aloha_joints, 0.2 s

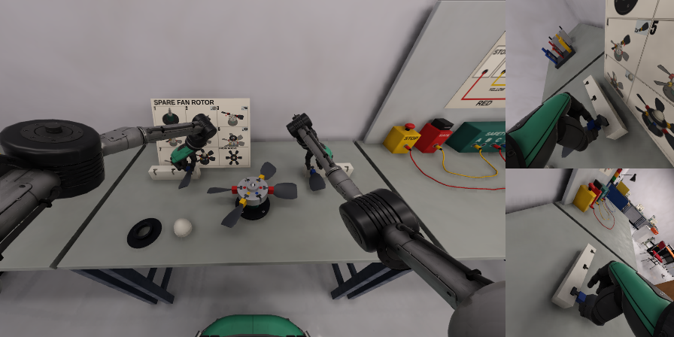R joints 59 4 -26 49 -13 -106 97, 619 -252 75, 0 0 -100, 2 -100 0, 19, tips 15 23 124, 15 71 125, 7 43 74, -10 40 66, -21 39 59. L joints 91 19 -111 52 71 -93 128, 608 258 75, 0 0 -100, 2 -100 0, 3, tips 15 -34 124, 16 -59 125, 7 -45 63, -10 -42 56, -22 -42 51. Torso joints 297. Base. Head 0 39. Camera 117 0 537, 73 0 -68, 0 -100 0
[1.592, 0.336, -1.944, 0.914, 1.244, -1.619, 2.226, 0.03, 0.015, -0.034, 0.124, 0.016, -0.059, 0.125, 0.007, -0.045, 0.063, -0.010, -0.042, 0.056, -0.022, -0.042, 0.051, 1.021, 0.075, -0.462, 0.847, -0.233, -1.851, 1.699, 0.20, 0.015, 0.023, 0.124, 0.015, 0.071, 0.125, 0.007, 0.043, 0.074, -0.010, 0.040, 0.066, -0.021, 0.039, 0.059, 0.297, 0.000, 0.000, 0.000, 0.001, 0.681]

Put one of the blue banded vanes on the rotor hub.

[1.596, 0.339, -1.942, 0.919, 1.245, -1.624, 2.226, 0.00, 0.019, -0.066, 0.108, 0.023, -0.027, 0.108, 0.007, -0.045, 0.063, -0.010, -0.043, 0.056, -0.022, -0.042, 0.051, 1.021, 0.075, -0.462, 0.846, -0.233, -1.851, 1.699, 0.20, 0.015, 0.023, 0.124, 0.015, 0.070, 0.125, 0.007, 0.043, 0.074, -0.010, 0.040, 0.066, -0.021, 0.039, 0.059, 0.297, 0.000, 0.000, 0.000, 0.001, 0.681]
